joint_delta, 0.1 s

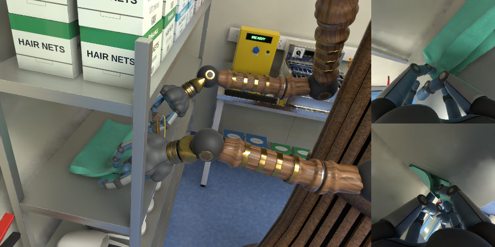R joints -2 -36 44 120 58 -43 -131, 411 -564 998, 83 -12 -54, 14 99 0, 0, tips 0 34 122, 12 -1 179, 0 54 179, -5 0 174. L joints -78 18 35 83 0 -39 79, 593 -391 1002, 55 -65 -52, -77 -64 0, 18, tips 0 -34 122, 1 0 172, 0 -72 179, -14 0 181. Torso joints 575. Camera 857 203 1571, -54 -65 -54, -81 57 12

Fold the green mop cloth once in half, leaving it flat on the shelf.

R498507503510466473528501t500500500i485500491m500500500r506499497 L493515501494472462518500t500500500i496500497m500500500r505500498
